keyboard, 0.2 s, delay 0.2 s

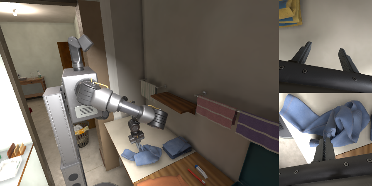R -43 740 873, 12 99 12, 91 -16 38, 3. L -113 722 1331, 36 93 8, 21 0 -98, 71. Base. Camera 874, -2 33 94, 100 5 0

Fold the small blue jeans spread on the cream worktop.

R> d8 r25 w8 i2 e2
